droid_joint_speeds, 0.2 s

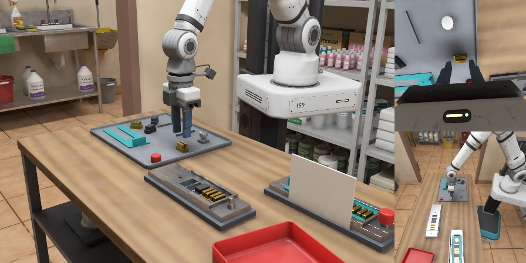R joints 66 36 111 1 33 7, 265 -458 941, 1 0 -100, 96 28 1, 38. Torso joints 580. Base. Camera 1274 -756 1316, -89 30 -34, 32 95 0

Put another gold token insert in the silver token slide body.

[0.00, 0.02, -0.01, 0.00, 0.00, 0.00, 0.66, 0.000, 0.000, 0.000, 0.00]
